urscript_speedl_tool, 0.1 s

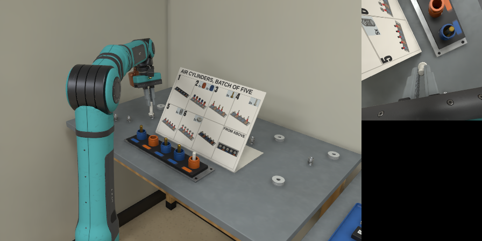R -121 534 1280, 13 97 -21, -84 0 -54, 11. Base. Camera 664, 1 43 90, 100 -1 0

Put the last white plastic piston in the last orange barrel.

speedl(in_tool([0.219, 0.084, 0.058, -0.06, 0.06, 0.24]), a=5)
rq_move(240)
set_base([0.000, 0.000, 0.00])
